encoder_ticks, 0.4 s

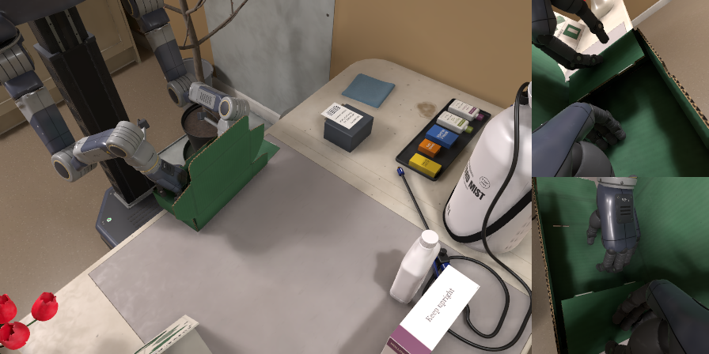R joints 3 36 -18 88 22 -103 -25, 494 -93 843, -19 -21 -96, 65 71 -29, 21, tips 15 29 124, 21 66 125, 4 64 125, -13 65 121, -28 67 109. L joints -6 29 1 74 34 -89 -66, 511 59 767, 1 0 -100, -27 96 0, 47, tips 15 -16 124, 21 -77 125, 4 -78 125, -12 -79 122, -28 -80 109. Torso joints 536. Base. Camera 1198 -370 1719, -48 43 -76, 72 69 -6
2077,2455,1840,3044,2300,876,1765,21,15,29,124,21,66,125,4,64,125,-13,65,121,-28,67,109,1980,2381,2059,2894,2431,1037,1299,47,15,-16,124,21,-77,125,4,-78,125,-12,-79,122,-28,-80,109,536,0,0,2048

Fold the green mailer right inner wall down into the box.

2097,2488,1824,2982,2377,867,1574,26,15,29,125,21,70,126,4,69,127,-13,66,121,-28,67,109,1979,2379,2057,2884,2422,1043,1300,50,16,-16,124,20,-82,126,4,-79,126,-12,-79,122,-28,-80,109,535,0,0,2048
